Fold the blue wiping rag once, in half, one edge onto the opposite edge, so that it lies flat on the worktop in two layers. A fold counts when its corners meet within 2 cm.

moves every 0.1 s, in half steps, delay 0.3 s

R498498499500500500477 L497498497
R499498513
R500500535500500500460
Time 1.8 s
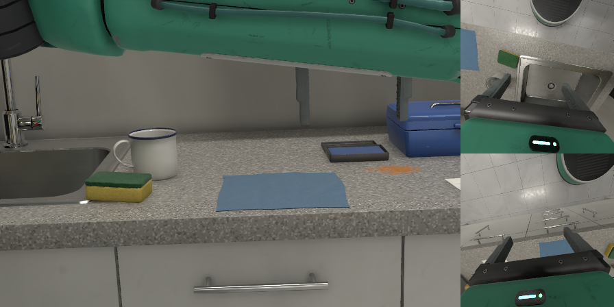C514 R537539456500600501400500500110e553506366 L417513504500600500400500499110e329472477

R499508561500500500477
R499516579500500500474
R501526586
R501534584500500500475
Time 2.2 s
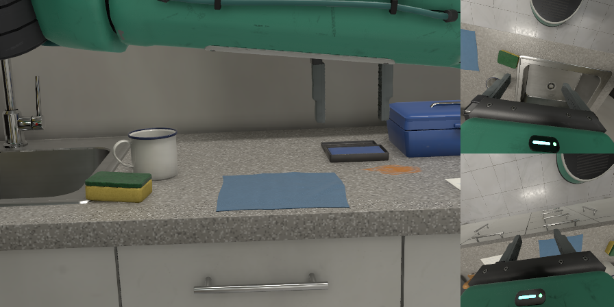C514 R538540461500600500400500500064e553504369 L417513504500600500400500499110e329472477

R501542580e492432586
R502552573e486428590
R502556563e482434579
R500560548503502499500e478450578
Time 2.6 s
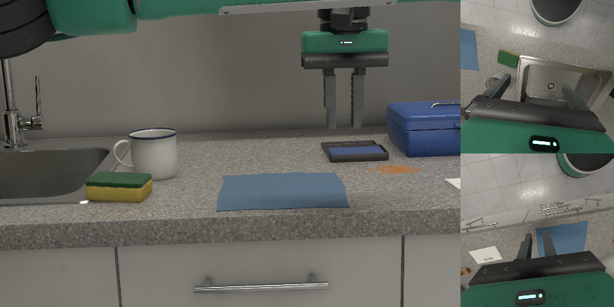C514 R538547480500600499400500500019e554491386 L417514505500600500400500499110e329472477

R499554530e481468562
R500544515e485480542
R498528504e491488525
hold
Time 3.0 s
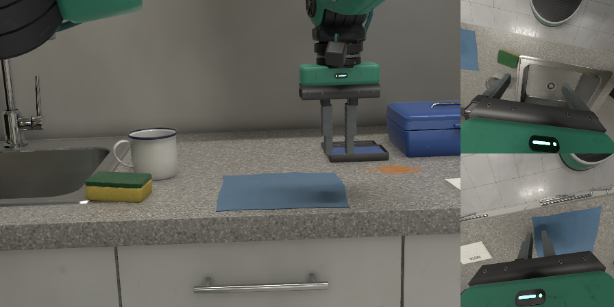C514 R538558492500600499400500500019e550478403 L417514504500600500400500499110e329472477

hold
hold
hold
hold
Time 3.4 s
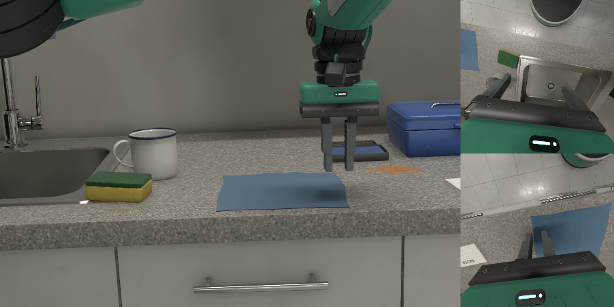C514 R538565495500600500400500500019e549475408 L417513504500600500400500499110e329472477

hold
R498494495
R496494494
hold
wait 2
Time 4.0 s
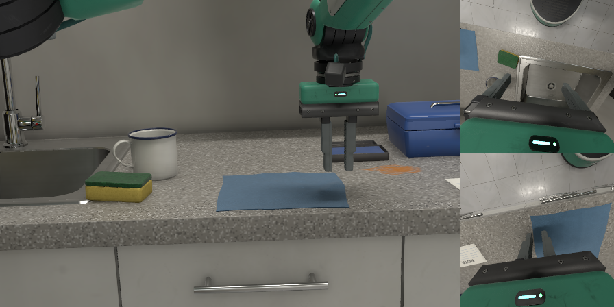C514 R538565494500600500400500500019e549475408 L417513504500600500400500499110e329472477

R498506499
R499522502
R501534503
R499536502
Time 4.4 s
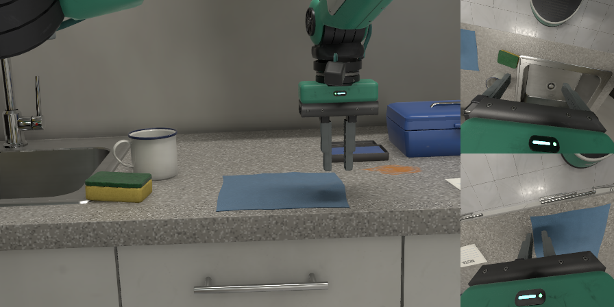C514 R538565494500600500400500500019e549475407 L417513504500600500400500499110e329472477

R497532501
R498524499
R499516497
R497508497
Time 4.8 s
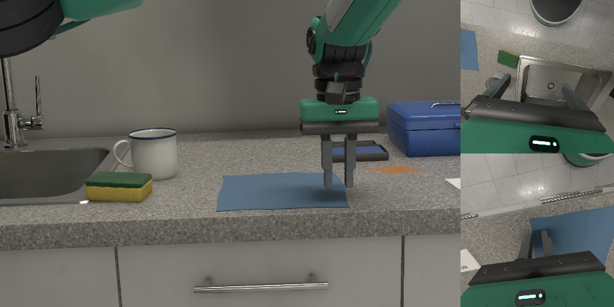C514 R538572495500600500400500500019e548476411 L417513504500600500400500499110e329472477

R497502497
R498502499
R498502499
R499502497
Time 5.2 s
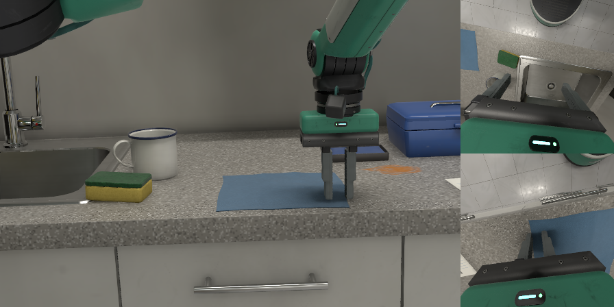C514 R538576495500600500400500500019e547476413 L417513504500600500400500499110e329472477

R497504497
R497504497
hold
hold
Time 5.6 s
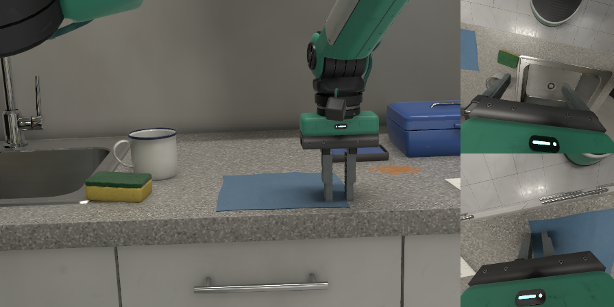C514 R538577495500600500400500500019e547477413 L417513504500600500400500499110e329472477

R499506497500500500494
R498506499500500500490e493494516
R499506497e491490520
R498506495500500500494e493492515
R498506495500500500495e493492515
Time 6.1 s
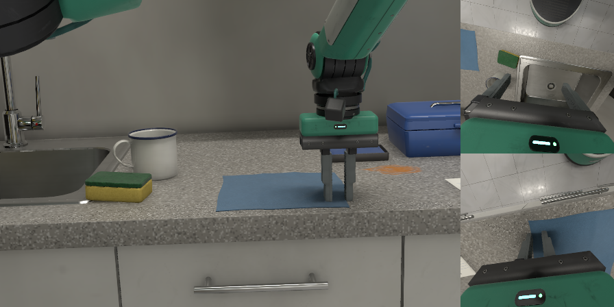C514 R538577495500600500400500500014e547477414 L417513504500600500400500499110e329472477

R500506496e492492518
R499506497500500500495
hold
hold
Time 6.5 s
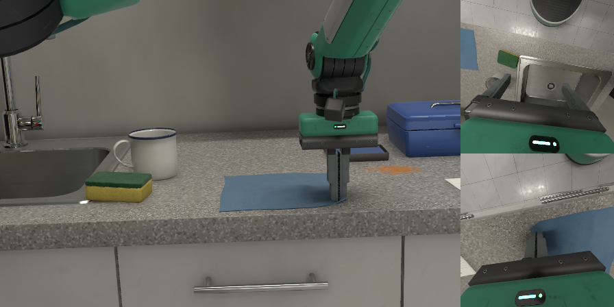C514 R538577496500600501400500500002e546474415 L417513504500600500400500499110e329472477

hold
hold
R500490496498500499520
R498474495
R495460498
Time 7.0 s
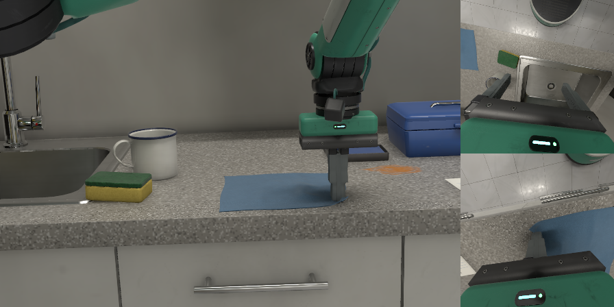C514 R538577496500600501400500500000e545473416 L417513504500600500400500499110e329472477

R491450496499500502500
R491446496
R493450497
R495470496
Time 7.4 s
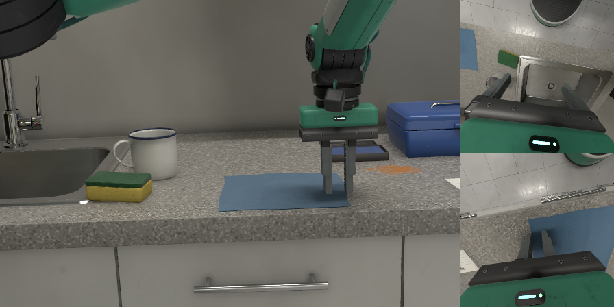C514 R538573496501600500400501500020e546472414 L417514505500600500400500499110e329472477

R497488497
hold
hold
R499500497
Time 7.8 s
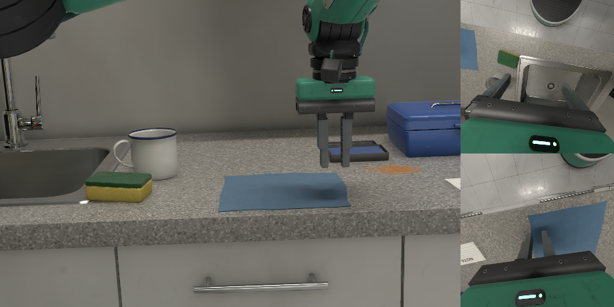C514 R537563495500600500400500500020e546469411 L417513504500600500400500499110e329472477

R502516496
R505534498
R507542499
R505540498503500499500
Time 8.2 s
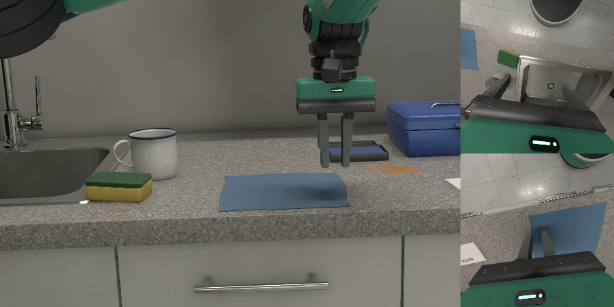C514 R537564495500600499400500500020e546469411 L417513504500600500400500499110e329472477

R501532498
R500524496
R499514497
R497506497
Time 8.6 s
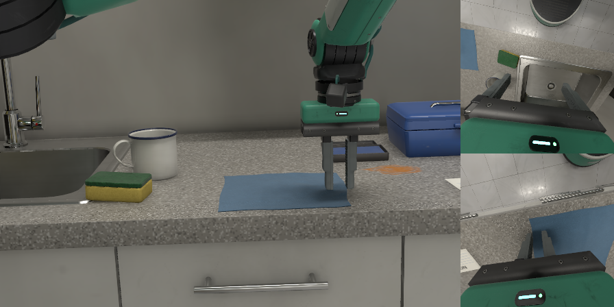C514 R539573495500600500400500500020e546472414 L417514505500600500400500499110e329472477

R496502498
R499502497
R499502497
R499504497
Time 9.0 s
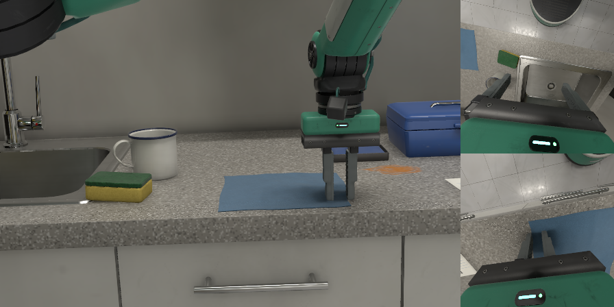C514 R539577495500600500400500500020e546473415 L417513504500600500400500499110e329472477

hold
hold
hold
hold
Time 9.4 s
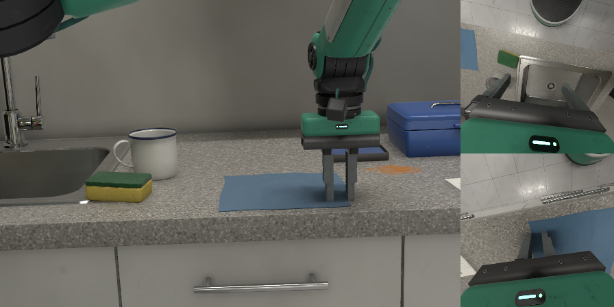C514 R539577495500600500400500500020e545473416 L417513504500600500400500499110e329472477

R498504499498500499497
R499504497 L498498499
R498504495500500500497
R499504497
R499504497500500500497
hold
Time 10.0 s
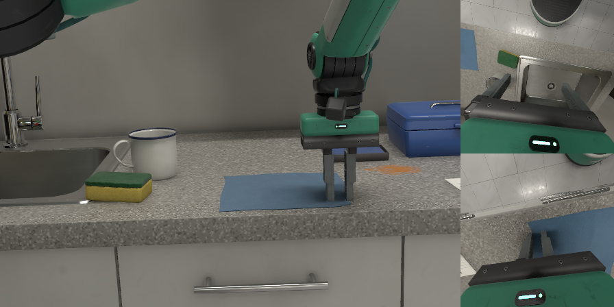C514 R538577496501600500400501500017e545473416 L417513504500600500400500499110e329472477

R498504495500500500497
hold
R499504497
R498504495
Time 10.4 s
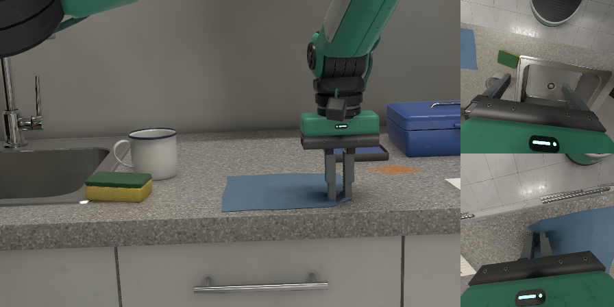C514 R539577496500600500400500500012e545473416 L417513504500600500400500499110e329472477

R498504495498500499497
hold
R499504497500500500500
R500504496
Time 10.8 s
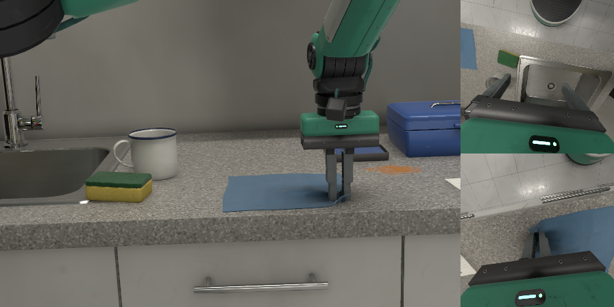C514 R538577496500600500400500500009e545473416 L417513504500600500400500499110e329472477

hold
hold
R500496496499500487500
R500488496499500473500
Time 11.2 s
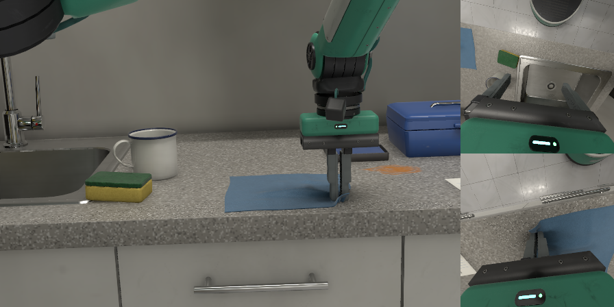C514 R538577496501600500400501500004e545473416 L417513504500600500400500499110e329472477

R496482498498498466495
R495480498498498462500
R495482498500500461500
R495484498499500462500
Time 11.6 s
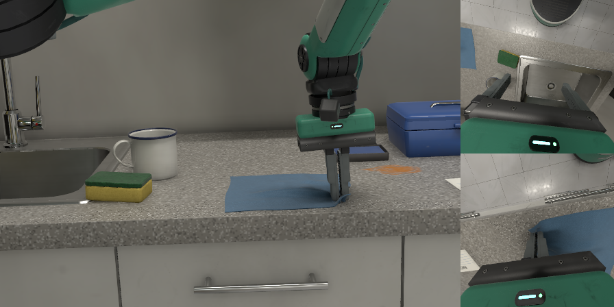C514 R539576495510600500400510500003e544470418 L417513505500600500400500499110e329472477

R496488500499500462500
R494488499500500461500
R492488499498500460500
R488490501499500462500
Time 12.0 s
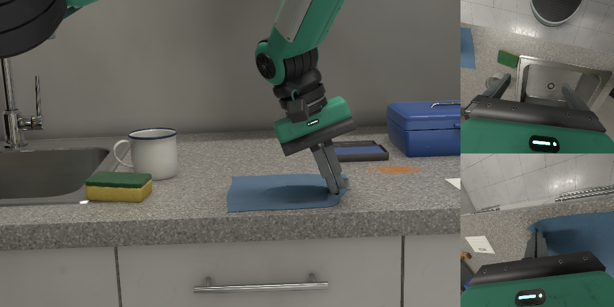C514 R538573495537593500407537499001e537461427 L417513504500600500400500499110e329472477

R484492502499500462500e449508565
R476494500499500464500e461526557
R463498503499500478500e472528542
R454500510e486526527
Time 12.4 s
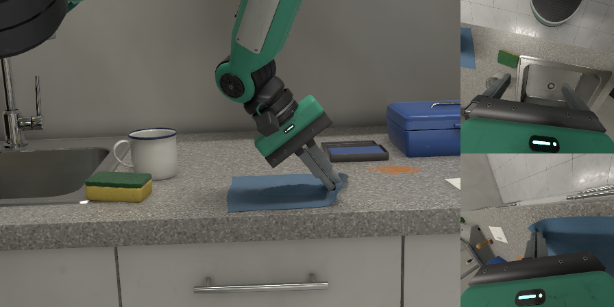C514 R537571496562579500421562500001e525457440 L417513505500600500400500499110e329472477

R444500516e489530524
R441500519e481522528
R440498510
R438494501
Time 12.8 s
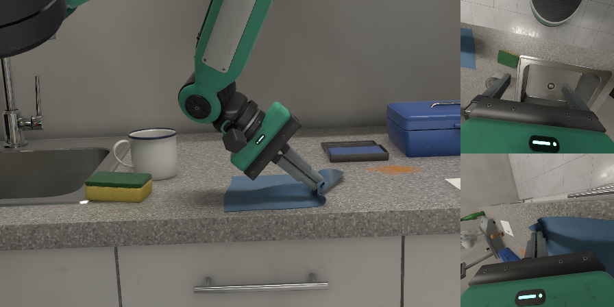C514 R529571497574567500433574499001e519461448 L417513505500600500400500499110e329472477

R441492489501500503500
R446492484500500509500
R446490480500500515500
R446486480500500520500
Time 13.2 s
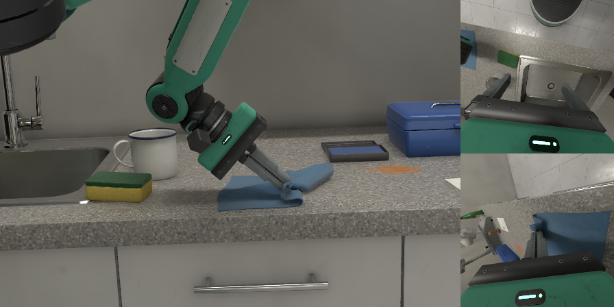C514 R517571500574567500433574500001e515463453 L417513505500600500400500499110e329472477

R453482483500500524500
R466480489501500522500
R481486494501502513500
hold
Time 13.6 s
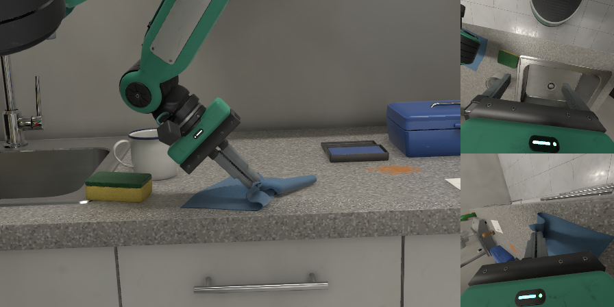C514 R505569496567574500426567499001e515461452 L417513504500600500400500499110e329472477

hold
hold
R496498498
R499496488500500509500
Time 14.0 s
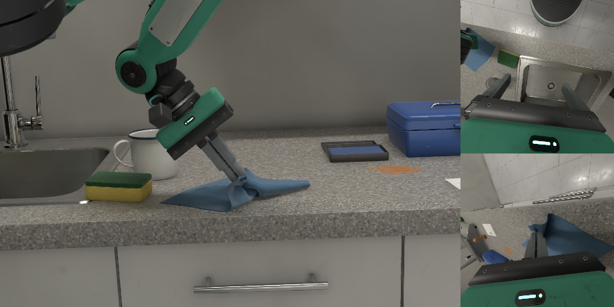C514 R501567495559581500419559500001e518459448 L417513504500600500400500499110e329472477

R502494472501500522500
R514494460501500531500
R527498460501500536500
R538504465501500538500
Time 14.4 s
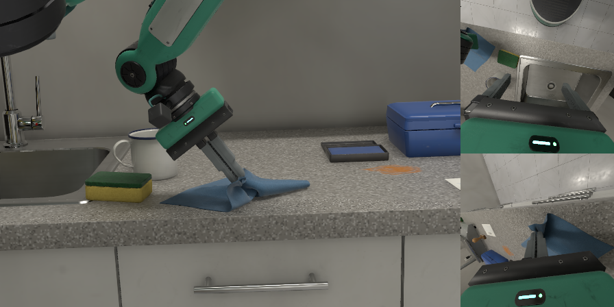C514 R501567494557582500418557500001e520459447 L417513505500600500400500499110e329472477

R546512470501500538500
R552516477501500536500
R554518487500502533500
R556518497501502531500
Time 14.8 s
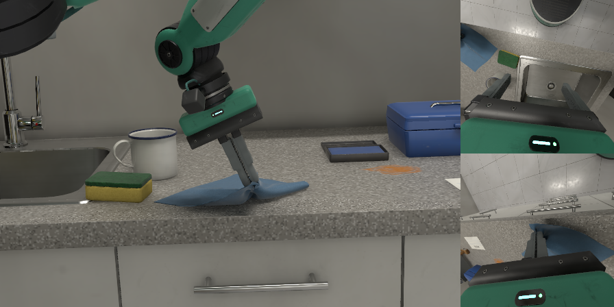C514 R506567487535594500406535500001e537462428 L417513504500600500400500499110e329472477

R557518506500500529500
R554514511500500524500
R551510519501500518500e500508504
R546506525502500510500e494494519
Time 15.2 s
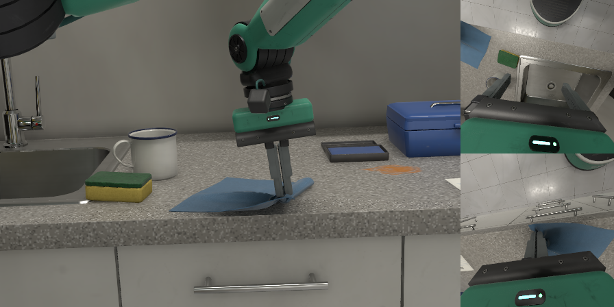C514 R519571484509600500400509500001e548473409 L417513504500600500400500499110e329472477

R540502527
R526500520
R511498509
hold
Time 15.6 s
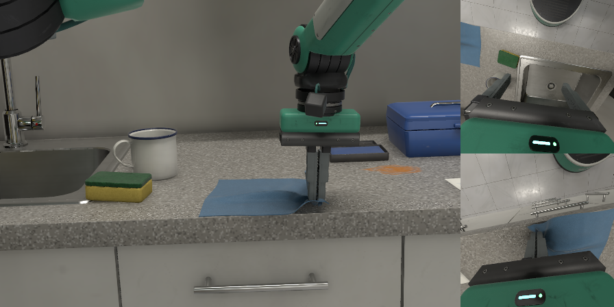C514 R529574488495600500400495500001e549476407 L417513504500600500400500499110e329472477

hold
hold
R499500493500500496500
R501504492500500491512
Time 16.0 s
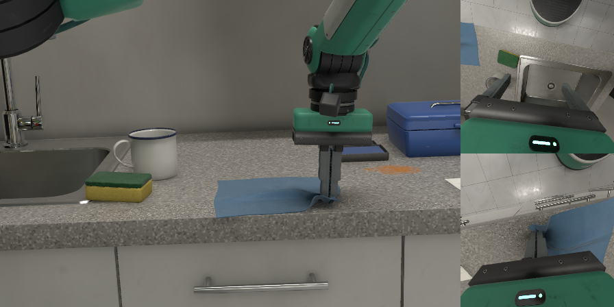C514 R534575492495600500400495500001e548476410 L417513505500600500400500499110e329472477

hold
R499496497
R504494495
R509494495501500498503
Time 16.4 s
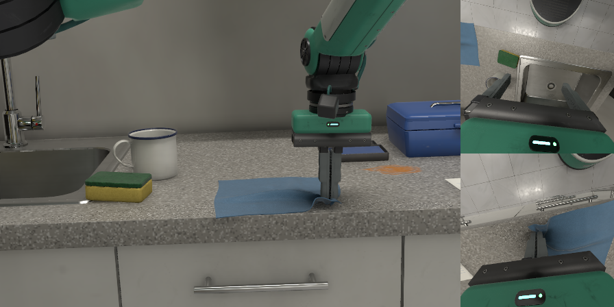C514 R534575491498600500400498500001e548475410 L417513505500600500400500499110e329472477

R511490496
R508482497500500500514
R500464504
R489450515500500500525
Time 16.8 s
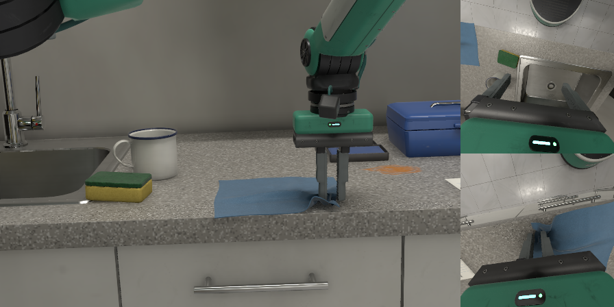C514 R535575491499600500400499500015e548475409 L417513505500600500400500499110e329472477

R466450535
R445462559500500500520
R433480575
R428496582e441468605
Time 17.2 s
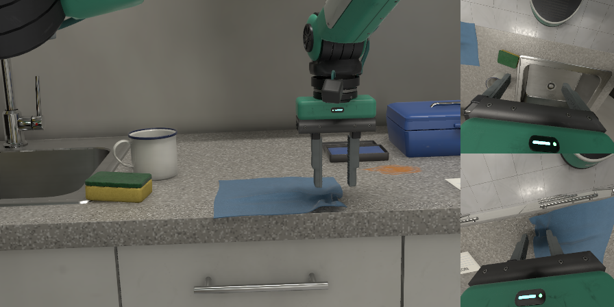C514 R536570492499600500400499500039e548474408 L417513504500600500400500499110e329472477

R440512569e441478596
R456518553
R477512527
R493502506
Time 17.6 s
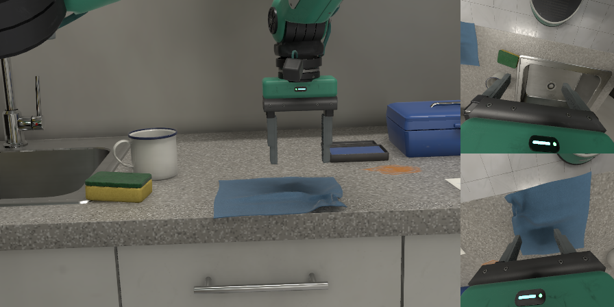C514 R524564505499600500400499500070e539466426 L417513505500600500400500499110e329472477

hold
hold
R496500498501500498500
R497514501
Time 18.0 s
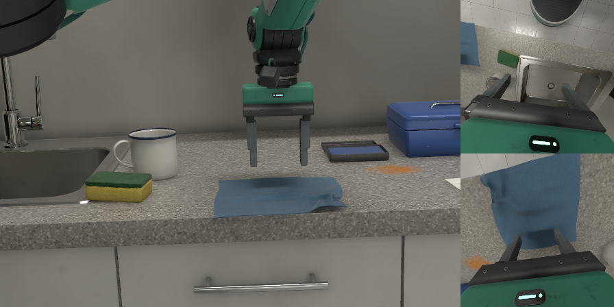C514 R517567515499600500400499500070e533466435 L417513505500600500400500499110e329472477

R498530499501500498500
R499536497
R499532497
R499518497
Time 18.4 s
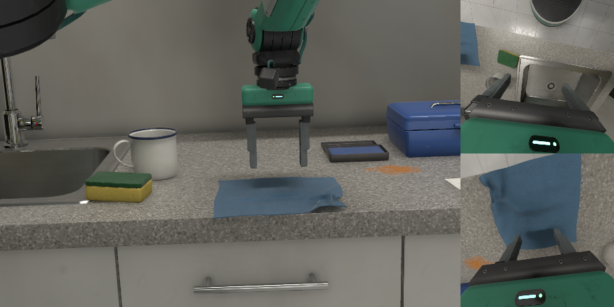C514 R517569515500600500400500500070e533466436 L417513505500600500400500499110e329472477

R497506497
R497502497
hold
R498502499
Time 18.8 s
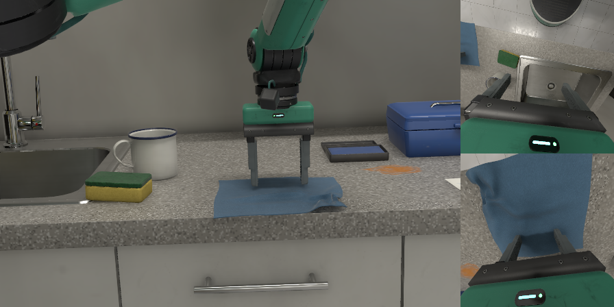C514 R517576515500600500400500500070e532469438 L417513505500600500400500499110e329472477

R498502499
R492502503
R488500508
R482500511
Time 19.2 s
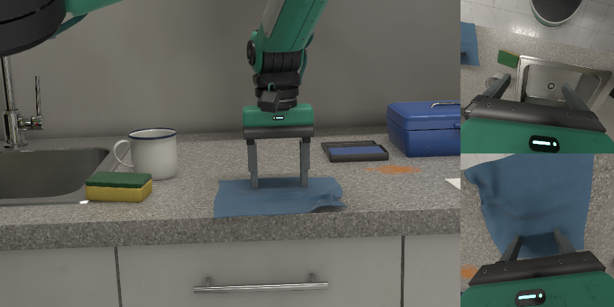C514 R517576515500600500400500500070e532469438 L417513504500600500400500499110e329472477

R478502514
R477502518
R475502517
R476500515
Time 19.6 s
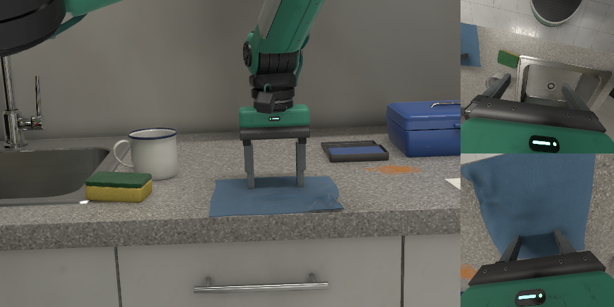C514 R515577517500600500400500500070e530470440 L417513504500600500400500499110e329472477

R479502512
R488502508
hold
hold
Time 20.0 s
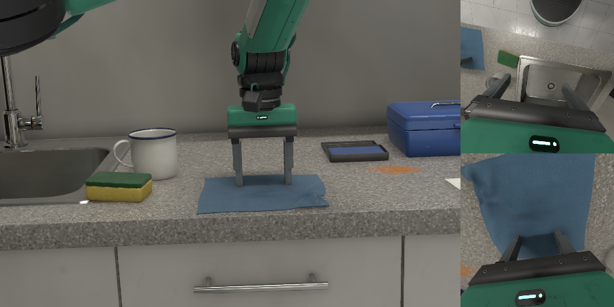C514 R510577521500600500400500500070e526469445 L417513504500600500400500499110e329472477

hold
R497488497e488488508
R497472497500500500492
R491456491
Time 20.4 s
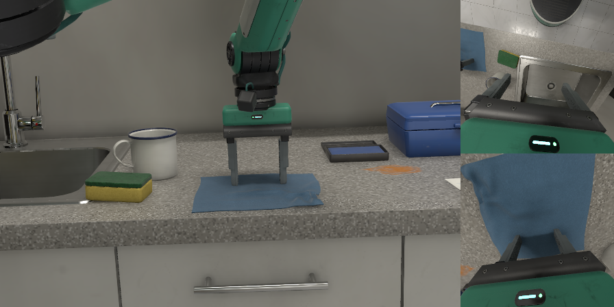C514 R508577522500600500400500500070e524468447 L417513504500600500400500499110e329472477

R483450479500502500485
R466448463
R450454446498502499484
R439466435498502499500
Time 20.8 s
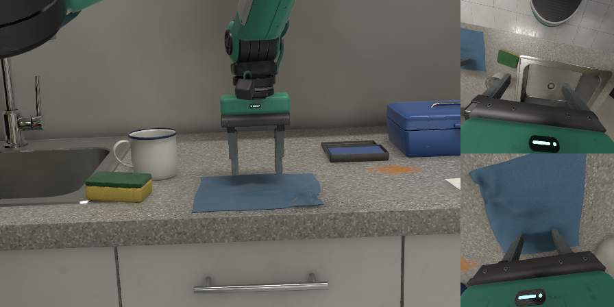C514 R507571521500600500400500500052e523464445 L417513505500600500400500499110e329472477

R435476431500502500490
R438486434500502500500
R445496442
R460504458498502499500
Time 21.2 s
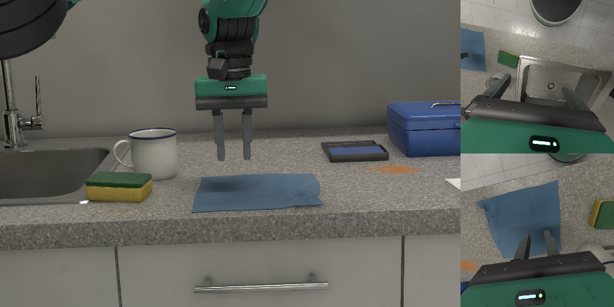C514 R497563509500600500400500502021e525454439 L417513504500600500400500499110e329472477

R473506472
R485504484
hold
hold
